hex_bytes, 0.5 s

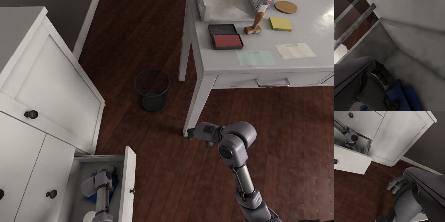R 142 658 196, 0 100 0, -87 0 50, 60, tips 15 9 125, 24 84 125, 5 84 125, -11 40 66, -27 37 60. L -342 1013 74, -6 97 -22, -12 -23 -97, 43, tips 15 -18 125, 23 -76 126, 5 -76 125, -11 -40 66, -27 -37 59. Base. Head -20 62. Camera 1145, 0 88 47, 100 0 0

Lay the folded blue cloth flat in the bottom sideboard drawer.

8008008008008008005F680080080080080080080080080080080080080080080080180C8507B27FE7F8A718007E080080082A80080083580080380E803800800800800800800800800
